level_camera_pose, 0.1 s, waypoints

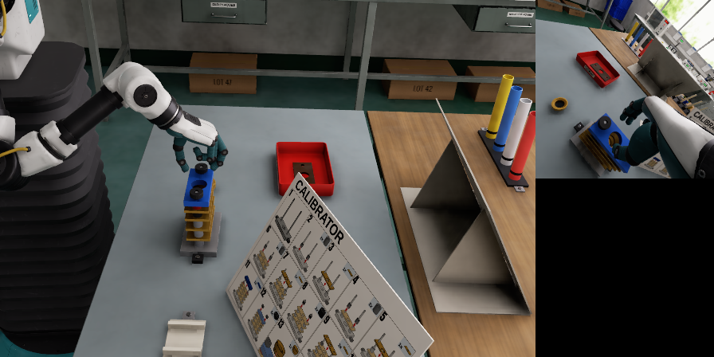R -127 691 1007, 0 100 -1, 96 0 28, 44, tips 15 18 124, 24 76 125, 6 76 126, -10 40 66, -21 39 60. Base. Camera 1683, 2 58 81, 100 -3 0
R468673502500600499596500528044t500500500i500500500m500500500r500500500l500500500 B500500500

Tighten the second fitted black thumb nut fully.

R468673499500600500586500551043i500501500l500501500
